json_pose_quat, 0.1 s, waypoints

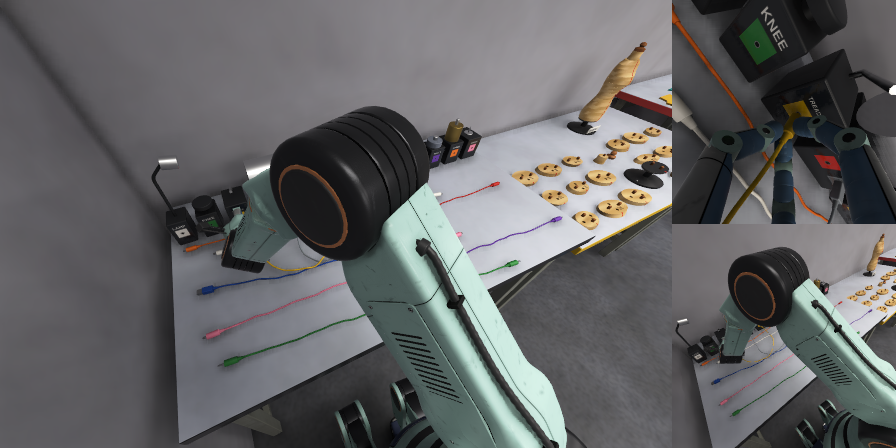R 599 247 47, 84 5 -55, 32 -85 42, 9, tips 0 -10 147, 15 9 147, -9 4 147. Base. Camera 53 181 593, 62 -24 -75, -37 -93 0
{"arm": {"position": [0.599, 0.247, 0.047], "rotation": [0.110, 0.843, 0.249, 0.463], "gripper": 0.009, "thumb": [0.000, -0.010, 0.147], "index": [0.015, 0.009, 0.147], "middle": [-0.009, 0.004, 0.147]}, "base": [0.000, 0.000, 0.000]}

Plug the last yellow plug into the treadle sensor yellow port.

{"arm": {"position": [0.605, 0.246, 0.048], "rotation": [0.110, 0.843, 0.249, 0.464], "gripper": 0.000, "thumb": [0.000, -0.001, 0.142], "index": [0.006, 0.002, 0.143], "middle": [0.000, 0.005, 0.144]}}
